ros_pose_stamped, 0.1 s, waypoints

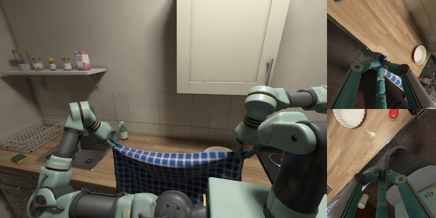R 317 0 401, 17 4 -98, -95 -25 -18, 1, tips 0 -8 148, 3 6 148, -9 6 149. L 311 564 386, 50 -9 -86, 83 -24 50, 4, tips 0 7 147, 11 -6 147, -8 -7 147. Camera -209 175 786, 90 23 -37, 23 -97 -3
right_pose: {position: {x: 0.3168, y: -0.0001, z: 0.4011}, orientation: {x: -0.789, y: 0.607, z: -0.055, w: 0.070}}
right_gripper: {position: 0.0010}
right_thumb: {thumb_x: 0.0000, thumb_y: -0.0076, thumb_z: 0.1481}
right_index: {index_x: 0.0029, index_y: 0.0060, index_z: 0.1482}
right_middle: {middle_x: -0.0092, middle_y: 0.0064, middle_z: 0.1486}
left_pose: {position: {x: 0.3111, y: 0.5640, z: 0.3856}, orientation: {x: 0.766, y: 0.587, z: 0.177, w: 0.193}}
left_gripper: {position: 0.0040}
left_thumb: {thumb_x: 0.0000, thumb_y: 0.0065, thumb_z: 0.1471}
left_index: {index_x: 0.0112, index_y: -0.0059, index_z: 0.1467}
left_middle: {middle_x: -0.0082, middle_y: -0.0071, middle_z: 0.1468}

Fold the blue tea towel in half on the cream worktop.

right_pose: {position: {x: 0.3168, y: -0.0001, z: 0.3111}, orientation: {x: -0.789, y: 0.608, z: -0.054, w: 0.069}}
right_gripper: {position: 0.0108}
right_thumb: {thumb_x: 0.0000, thumb_y: 0.0098, thumb_z: 0.1386}
right_index: {index_x: -0.0157, index_y: -0.0092, index_z: 0.1339}
right_middle: {middle_x: 0.0110, middle_y: -0.0063, middle_z: 0.1352}
left_pose: {position: {x: 0.3073, y: 0.5630, z: 0.2956}, orientation: {x: 0.774, y: 0.594, z: 0.148, w: 0.163}}
left_gripper: {position: 0.0021}
left_thumb: {thumb_x: 0.0000, thumb_y: -0.0078, thumb_z: 0.1388}
left_index: {index_x: -0.0074, index_y: 0.0044, index_z: 0.1354}
left_middle: {middle_x: 0.0089, middle_y: 0.0053, middle_z: 0.1351}
